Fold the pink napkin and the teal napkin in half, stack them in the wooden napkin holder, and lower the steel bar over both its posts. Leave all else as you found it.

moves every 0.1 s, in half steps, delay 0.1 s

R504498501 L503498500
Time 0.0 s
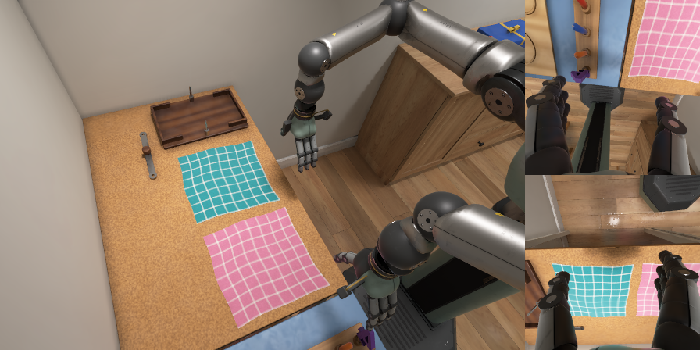C554 R538683413499600500545500411126t500425645i523574647m500574647r477574647e595596456 L565671303500600499455501590126t500576645i523426647m500426647r477426647e612566254

B500498500
B500491500
B500482501
B500473502
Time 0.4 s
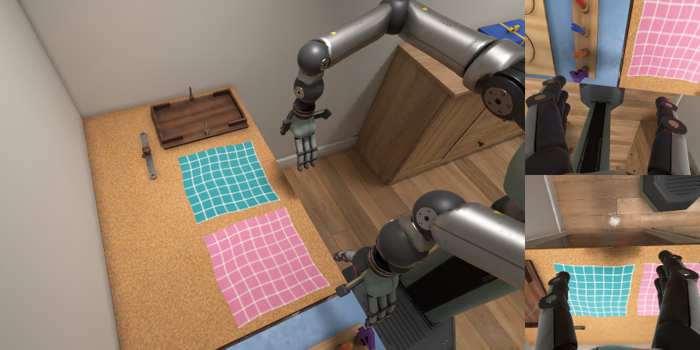C554 R538682414499600500545500411126t500425645i523574647m500574647r477574647e595596457 L564671304500600500455500589126t500576645i523426647m500426647r477426647e611566255

L501500506 B500466502
B499459502
B499453502
B499448502
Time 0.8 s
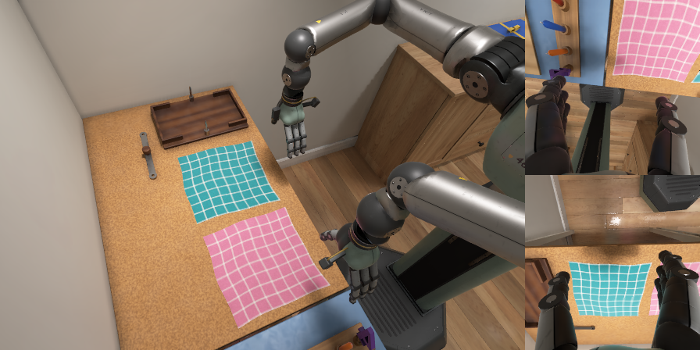C554 R530683428500600500545500411126t500425645i523574647m500574647r477574647e588596469 L557671318500600499455501589126t500576645i523426647m500426647r477426647e605566268

B500444503
B500442503
B500442503
R504496498 B499442503
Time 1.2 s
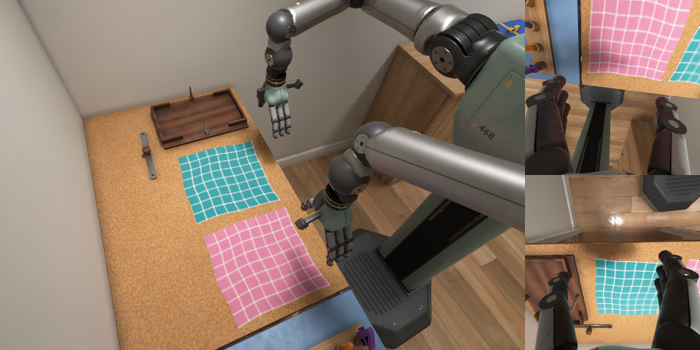C554 R519683449500600500546500411126t500425645i523574647m500574647r477574647e576596490 L546671339500600499454501589126t500576645i523426647m500426647r477426647e595566288

B499445503
B500448502
B500452502
B500458502
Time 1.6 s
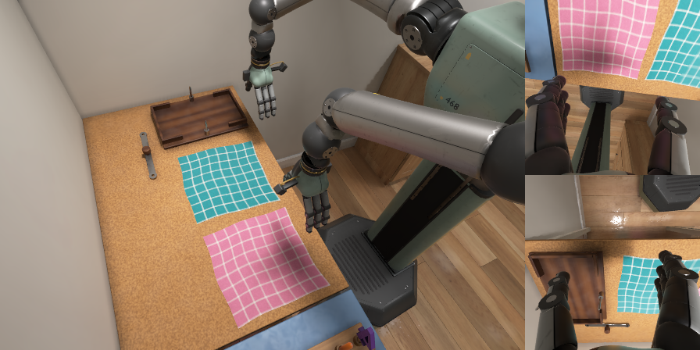C554 R508683469500600500547500412126t500425645i523574647m500574647r477574647e565596510 L536671359500600499453501589126t500576645i523426647m500426647r477426647e585566309

B499465502
B500473501
B500481501
B500490500
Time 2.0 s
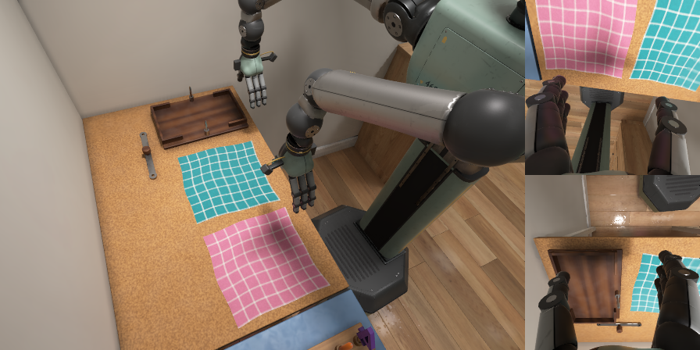C554 R501683481500600499547500412126t500425645i523574647m500574647r477574647e557596524 L530671371500600499453501588126t500576645i523426647m500426647r477426647e579566322

hold
hold
R506496499
hold
